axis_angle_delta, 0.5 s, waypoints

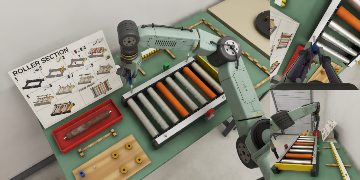R 724 204 1042, 0 0 -100, -86 -51 0, 15. Base. Camera 236 486 1815, 46 -29 -84, -55 -84 -2

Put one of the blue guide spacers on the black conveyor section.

position: 0.5 -0.7 -1.8; rotation: -0.27 -0.15 -0.95 0.9; gripper: 0.8
base: 0.0 0.0 0.0
